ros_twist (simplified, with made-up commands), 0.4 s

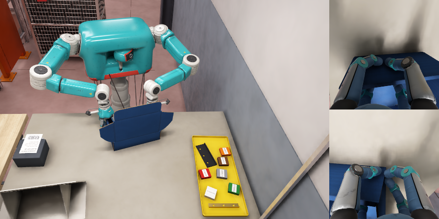R 449 -158 27, 14 1 -99, -72 69 -9, 12, tips 0 -16 120, 9 0 117, 0 10 117, -29 0 123. L 501 86 42, 16 1 -99, 68 73 12, 10, tips 0 12 121, 13 0 122, 0 -11 122, -11 0 122. Base. Camera 1394 -240 1061, -66 29 -70, 34 94 7

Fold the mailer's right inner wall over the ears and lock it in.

right_twist: {linear: {x: 0.000, y: 0.000, z: 0.000}, angular: {x: 0.00, y: 0.00, z: 0.00}}
right_gripper: {position: 0.001}
right_thumb: {thumb_x: 0.000, thumb_y: 0.009, thumb_z: -0.006}
right_index: {index_x: -0.010, index_y: 0.000, index_z: -0.008}
right_middle: {middle_x: 0.000, middle_y: -0.011, middle_z: -0.007}
right_ring: {ring_x: 0.010, ring_y: 0.000, ring_z: -0.008}
left_twist: {linear: {x: 0.000, y: 0.000, z: 0.000}, angular: {x: 0.00, y: 0.00, z: 0.00}}
left_gripper: {position: 0.000}
left_thumb: {thumb_x: 0.000, thumb_y: 0.000, thumb_z: 0.000}
left_index: {index_x: 0.000, index_y: 0.000, index_z: 0.000}
left_middle: {middle_x: 0.000, middle_y: 0.000, middle_z: 0.000}
left_ring: {ring_x: 0.000, ring_y: 0.000, ring_z: 0.000}
cmd_vel: {linear: {x: 0.000, y: 0.000}, angular: {z: 0.000}}
